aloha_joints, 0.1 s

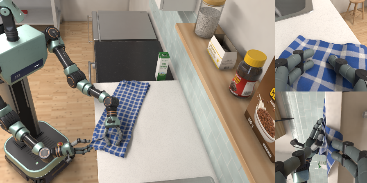R joints 22 0 63 106 -53 76, 676 -61 916, 62 76 17, 11 13 -99, 36, tips 0 -26 145, 12 27 146, -12 27 146. L joints 49 -7 51 36 -58 24, 781 25 929, 58 -61 -54, -80 -56 -23, 26, tips 0 22 146, 12 -21 147, -12 -21 147. Torso joints 672. Camera 1348 -702 2194, -38 62 -68, 80 59 9
[0.847, -0.130, 0.894, 0.628, -1.016, 0.417, 0.20, 0.000, 0.022, 0.146, 0.012, -0.021, 0.147, -0.012, -0.021, 0.147, 0.378, 0.005, 1.108, 1.858, -0.924, 1.326, 0.28, 0.000, -0.026, 0.145, 0.012, 0.027, 0.146, -0.012, 0.027, 0.146, 0.672]

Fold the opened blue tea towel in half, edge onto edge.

[0.848, -0.131, 0.887, 0.627, -1.013, 0.414, 0.22, 0.000, 0.024, 0.146, 0.012, -0.021, 0.147, -0.012, -0.021, 0.147, 0.396, -0.005, 1.088, 1.851, -0.919, 1.322, 0.23, 0.000, -0.023, 0.145, 0.012, 0.023, 0.146, -0.012, 0.022, 0.146, 0.672]
